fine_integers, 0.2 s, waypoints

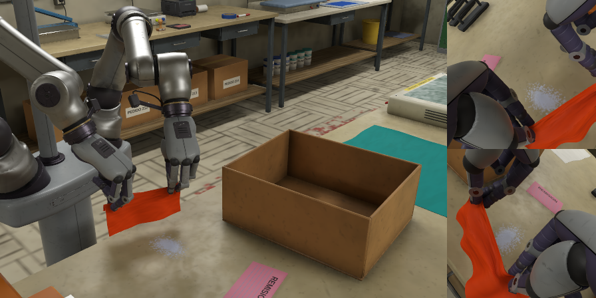R 484 -256 103, -15 5 -99, 98 11 -14, 0, tips 16 44 138, 23 59 139, 6 56 139, -11 28 71. L 550 -146 103, -17 3 -98, -77 62 16, 0, tips 17 -44 137, 23 -58 138, 5 -55 137, -11 -28 71. Camera 1109 -880 608, -46 78 -42, 86 50 0
48391,-25596,10273,-19977,-22291,890,0,1573,4378,13805,2305,5891,13907,550,5597,13851,-1102,2796,7055,54977,-14557,10306,12958,-27020,-1584,0,1711,-4378,13691,2297,-5788,13817,550,-5495,13712,-1102,-2803,7068

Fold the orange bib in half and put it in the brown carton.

48377,-25649,10284,-19964,-22298,903,0,2010,7570,12433,2187,4088,13163,550,4178,13014,-1085,2733,7142,55022,-14466,10246,12966,-27071,-1553,0,2001,-7206,12434,2182,-4235,13136,550,-4356,13058,-1086,-2778,7110
